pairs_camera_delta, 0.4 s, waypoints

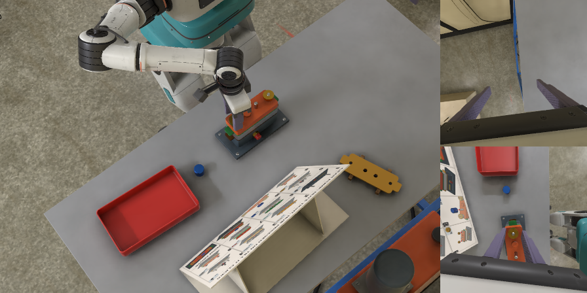R 36 -76 1715, 6 44 90, -40 -82 42, 43. L 595 -454 1854, 6 43 90, -76 61 -25, 128. Base. Camera 2562, -6 -43 -90

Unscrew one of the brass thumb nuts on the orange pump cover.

R: position x=+3 y=+5 z=+11 rotation rx=+0.0 ry=+0.2 rz=+0.4 | base forward=+0 left=+0 turn_left=+0.0
